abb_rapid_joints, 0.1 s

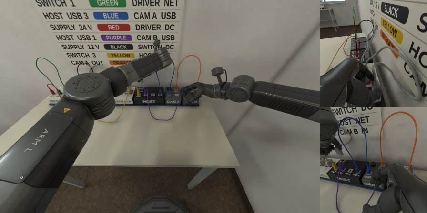R joints 114 56 -107 107 84 -28 74, 568 -123 128, 0 71 -71, 100 -1 -1, 47, tips 15 16 124, 24 78 125, 7 78 125, -10 41 65, -22 39 59. L joints 106 -5 -98 36 50 -98 143, 738 112 148, 57 9 -82, 8 -100 -5, 7, tips 17 -35 124, 15 -68 125, 7 -45 63, -10 -43 56, -22 -42 51. Torso joints 182. Base. Head 0 35. Camera 165 -1 466, 71 0 -70, 0 -100 0
T_ROB_R: MoveAbsJ [113.6,56.2,-107.2,107.5,83.7,-28.0,73.8], vmax, fine, tool0;
T_ROB_R: g_MoveTo 46.7;
T_ROB_R: Set_thumb [15.3,15.9,124.4];
T_ROB_R: Set_index [23.8,77.7,125.3];
T_ROB_R: Set_middle [6.5,77.6,125.0];
T_ROB_R: Set_ring [-10.0,40.7,65.5];
T_ROB_R: Set_little [-21.6,39.3,59.2];
T_ROB_L: MoveAbsJ [106.4,-4.9,-97.7,36.5,49.8,-97.9,143.2], vmax, fine, tool0;
T_ROB_L: g_MoveTo 6.5;
T_ROB_L: Set_thumb [16.8,-35.1,123.6];
T_ROB_L: Set_index [14.7,-68.5,124.8];
T_ROB_L: Set_middle [6.8,-44.8,62.6];
T_ROB_L: Set_ring [-10.0,-43.0,55.9];
T_ROB_L: Set_little [-22.2,-41.6,51.1];
Set_torso [181.5];
Set_base [0.0,0.0,0.0];
Set_head [0.1,35.0];

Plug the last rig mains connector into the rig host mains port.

T_ROB_R: g_MoveTo 46.6;
T_ROB_R: Set_thumb [15.6,15.6,124.3];
T_ROB_R: Set_index [23.6,77.9,125.0];
T_ROB_R: Set_middle [6.5,78.2,124.9];
T_ROB_R: Set_ring [-10.0,40.9,65.0];
T_ROB_R: Set_little [-21.3,39.4,58.4];
T_ROB_L: MoveAbsJ [104.5,-4.2,-97.9,38.0,48.7,-97.4,145.1], vmax, fine, tool0;
T_ROB_L: g_MoveTo 0.0;
T_ROB_L: Set_thumb [19.4,-63.1,110.6];
T_ROB_L: Set_index [19.8,-40.2,113.7];
T_ROB_L: Set_middle [6.8,-44.8,62.5];
T_ROB_L: Set_ring [-10.1,-43.1,55.6];
T_ROB_L: Set_little [-21.9,-41.6,51.2];
Set_base [-0.1,0.3,0.0];
